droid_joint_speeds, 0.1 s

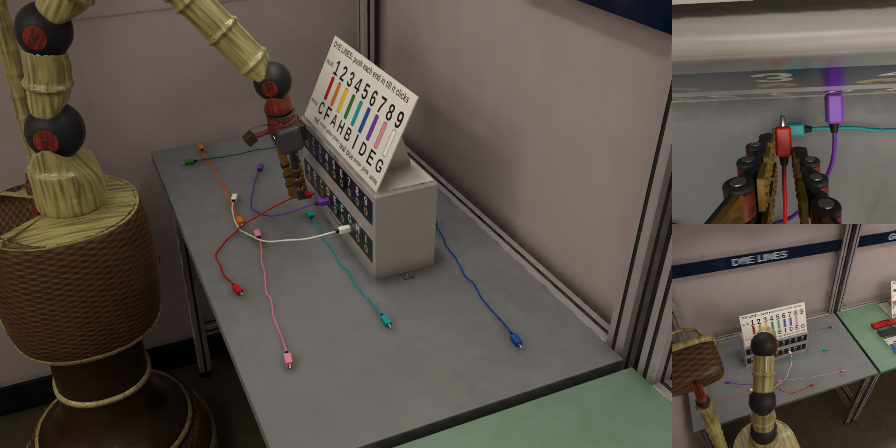R joints 22 7 26 106 7 33 -27, 531 -180 926, 16 1 -99, -1 -100 -1, 13. Torso joints 169. Base. Camera 76 -1594 1737, 31 80 -52, 93 -38 -3

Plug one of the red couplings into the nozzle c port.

[-0.02, 0.01, 0.01, 0.00, -0.04, -0.02, 0.05, 1.00, 0.000, 0.000, 0.000, 0.00]
